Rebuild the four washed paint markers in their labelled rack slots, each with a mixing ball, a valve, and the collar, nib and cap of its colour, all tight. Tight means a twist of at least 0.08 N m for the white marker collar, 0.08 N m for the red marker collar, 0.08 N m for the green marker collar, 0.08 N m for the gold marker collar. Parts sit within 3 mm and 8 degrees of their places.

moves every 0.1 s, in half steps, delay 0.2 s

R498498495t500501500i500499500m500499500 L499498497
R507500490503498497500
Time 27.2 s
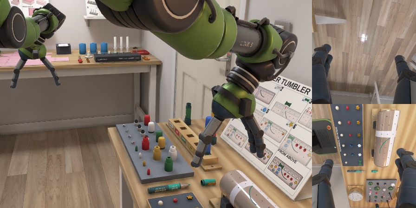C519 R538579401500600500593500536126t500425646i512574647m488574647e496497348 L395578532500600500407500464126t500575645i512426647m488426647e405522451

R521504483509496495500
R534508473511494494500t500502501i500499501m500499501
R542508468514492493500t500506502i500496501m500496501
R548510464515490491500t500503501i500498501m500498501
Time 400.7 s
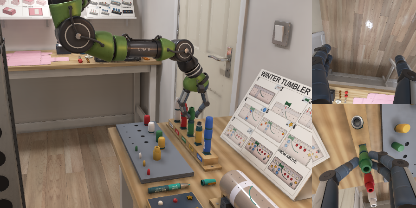C519 R534602521494600500402494480016t500483644i512517646m488516646e442529485 L384568720500600500406500465126t500575645i512426647m488426647e393511639

hold
R499502497
R500504496
R500506496
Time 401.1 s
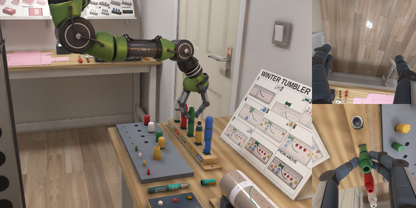C519 R534602521494600500402494480016t500483644i512517646m488516646e442529485 L384568720500600500406500465126t500575645i512426647m488426647e393511639

R499506497
hold
hold
hold
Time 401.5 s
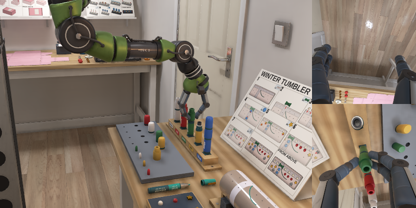C519 R534603521494600500402494480016t500483644i512517646m488516646e442529485 L384568720500600500406500465126t500575645i512426647m488426647e393511639

hold
hold
R500502496500508500500
R500502496500516500500
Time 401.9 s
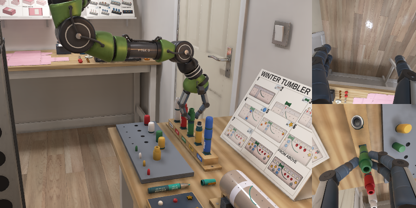C519 R534603521494600500402494480016t500483644i512517646m488516646e442529485 L384568720500600500406500465126t500575645i512426647m488426647e393511639

R499502497500530500500
R499502497500538500500
R499502497500546500500i500490497
R500502496500548500500
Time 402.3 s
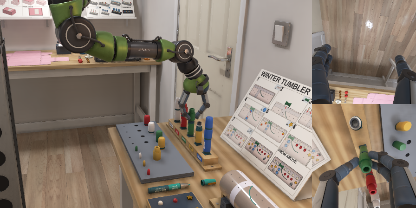C519 R535603521494600500401494488016t500483644i512517646m488516646e443529486 L384568720500600500406500465126t500575645i512426647m488426647e393511639

R500502496500548500500
R498502495500548500500
R497502497500548500500
R497502497500548500500
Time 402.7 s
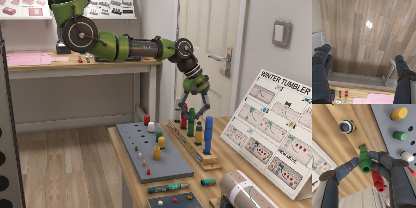C519 R535603521494600502401494515016t500483644i512517646m488516646e444529487 L384568720500600500406500465126t500575645i512426647m488426647e393511639

R497502497500548500500
R500502496500548500500
R498502495500548500500
R497502497499548502500
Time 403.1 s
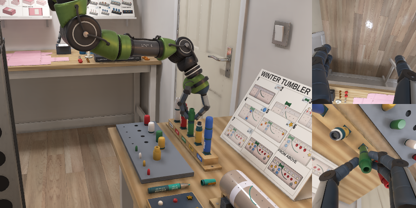C519 R535603521495600504410494542016t500483644i512517646m488516646e446528488 L384568720500600500406500465126t500575645i512426647m488426647e393511639

R497500497499548502500
R497502497499550502500
R497502497498550499500
R499502497498548499500
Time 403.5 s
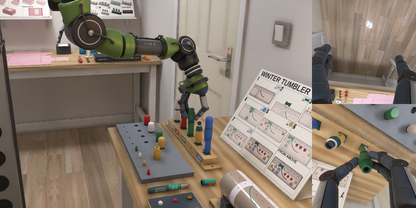C519 R535603521496600505425494566016t500483644i512517646m488516646e449527490 L384568720500600500406500465126t500575645i512426647m488426647e393511639

R497502497500548500500
R498502495500548500500
R498502495500548500500
R498502495500546500500
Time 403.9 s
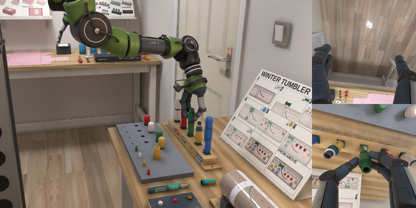C519 R535604521498600505447494585016t500483644i512517646m488516646e453526493 L384568720500600500406500465126t500575645i512426647m488426647e393511639

R498502495500540500500
R497502497499532502500
R497502497499520502500
hold
